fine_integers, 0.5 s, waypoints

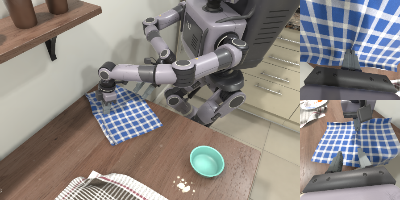R 458 224 818, 70 39 -60, 50 -87 3, 46. L 622 261 776, 16 6 -99, -29 96 1, 2. Camera 588 935 1486, -17 -69 -70, -97 22 2
45763,22447,81821,-25383,-6981,-12879,4640,62182,26120,77594,-4382,29398,582,215

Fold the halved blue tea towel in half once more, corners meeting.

45788,22461,81798,-25388,-6983,-12873,4640,62250,26184,78109,-4380,29392,546,323
